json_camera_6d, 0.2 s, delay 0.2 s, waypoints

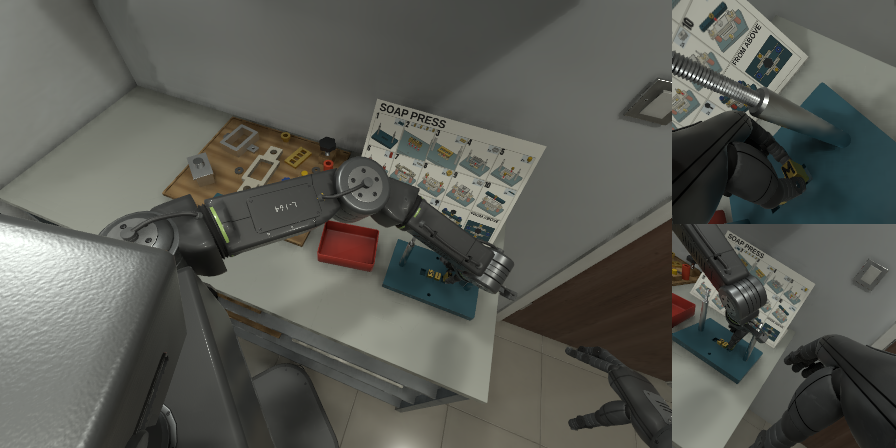R 356 242 460, -25 37 90, 32 -85 43, 81, tips 13 -10 103, 18 89 104, 3 90 105, -11 90 102, -24 88 86. L 280 127 770, -25 60 76, -33 69 -64, 6, tips 15 -26 105, 14 -51 105, 6 -38 53, -8 -36 47, -18 -35 42. Base. Camera 753, 4 -55 -83
{"right": {"position": [0.356, 0.242, 0.460], "rotation": [-0.916, -0.390, -0.093, 0.316, -0.845, 0.431], "gripper": 0.081, "thumb": [0.013, -0.010, 0.103], "index": [0.018, 0.089, 0.104], "middle": [0.003, 0.090, 0.105], "ring": [-0.011, 0.090, 0.102], "little": [-0.024, 0.088, 0.086]}, "left": {"position": [0.280, 0.127, 0.770], "rotation": [0.911, 0.412, -0.023, -0.329, 0.690, -0.645], "gripper": 0.006, "thumb": [0.015, -0.026, 0.105], "index": [0.014, -0.051, 0.105], "middle": [0.006, -0.038, 0.053], "ring": [-0.008, -0.036, 0.047], "little": [-0.018, -0.035, 0.042]}, "base": [0.000, 0.000, 0.000]}

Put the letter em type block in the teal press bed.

{"right": {"position": [0.355, 0.242, 0.460], "rotation": [-0.916, -0.391, -0.090, 0.318, -0.844, 0.432], "gripper": 0.081, "thumb": [0.013, -0.010, 0.103], "index": [0.018, 0.089, 0.104], "middle": [0.003, 0.089, 0.105], "ring": [-0.011, 0.090, 0.102], "little": [-0.024, 0.088, 0.086]}, "left": {"position": [0.279, 0.127, 0.772], "rotation": [0.898, 0.439, -0.040, -0.361, 0.679, -0.639], "gripper": 0.000, "thumb": [0.014, -0.041, 0.100], "index": [0.016, -0.036, 0.100], "middle": [0.006, -0.037, 0.053], "ring": [-0.008, -0.036, 0.047], "little": [-0.018, -0.035, 0.042]}, "base": [0.000, 0.000, 0.001]}
